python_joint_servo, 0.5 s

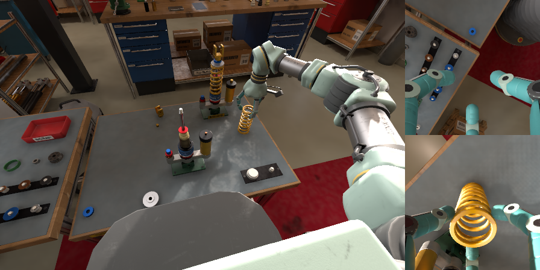R joints 83 42 -87 66 -126 104 62, 600 -350 867, 0 0 -100, -34 94 0, 54, tips 0 -34 147, 31 18 147, -32 18 147. L joints 145 71 -113 118 -113 137 -124, 334 379 1130, 0 0 -100, -49 -87 0, 52, tips 0 34 147, 29 -17 147, -29 -17 146. Torso joints 331. Base. Head -13 50. Camera 101 -17 1365, 62 -15 -77, -23 -97 0
right.servo_j([1.452, 0.728, -1.525, 1.148, -2.204, 1.812, 1.074])
right.gripper.move(0.054)
right.move_thumb(0.000, -0.034, 0.147)
right.move_index(0.031, 0.018, 0.147)
right.move_middle(-0.032, 0.018, 0.147)
left.servo_j([2.523, 1.242, -1.972, 2.057, -1.977, 2.392, -2.160])
left.gripper.move(0.052)
left.move_thumb(0.000, 0.034, 0.147)
left.move_index(0.029, -0.017, 0.147)
left.move_middle(-0.029, -0.017, 0.146)
torso.move(0.331)
base.move(0.000, 0.000, 0.000)
head.move(-0.231, 0.872)

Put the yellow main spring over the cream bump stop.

right.servo_j([1.546, 0.729, -1.545, 1.199, -2.205, 1.908, 1.077])
right.gripper.move(0.038)
right.move_thumb(0.000, -0.025, 0.144)
right.move_index(0.018, 0.011, 0.142)
right.move_middle(-0.018, 0.010, 0.142)
left.servo_j([2.525, 1.244, -1.972, 2.059, -1.978, 2.394, -2.161])
